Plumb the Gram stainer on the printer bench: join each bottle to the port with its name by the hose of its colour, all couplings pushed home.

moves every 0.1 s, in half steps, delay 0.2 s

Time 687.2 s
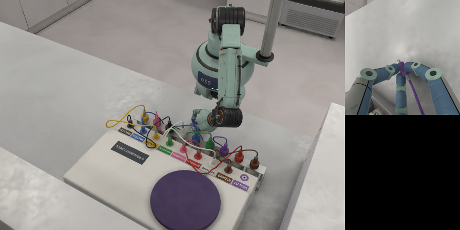C545 R524749489461571558538570439010t500486647i513504647m488503649e552651521

R502414513483500503500
R503416514482502505500
R506414514480502506500
R507414513479502505500
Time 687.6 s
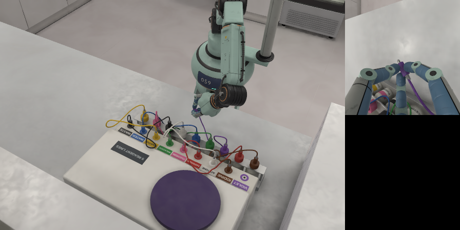C545 R525731491459577550536563432010t500486647i513504647m488503649e554635532

R509416511476502505500
R510416507472504506500
R511416503470504505500
R513418496468504505500
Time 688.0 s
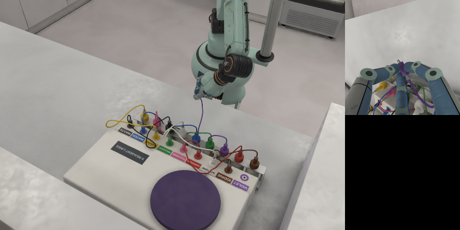C545 R526712494457583536533552421010t500486647i513504647m488503649e555620548

R513422490468504505500
R511424483469504503500
R510424479467504502500
R511426474467504502500
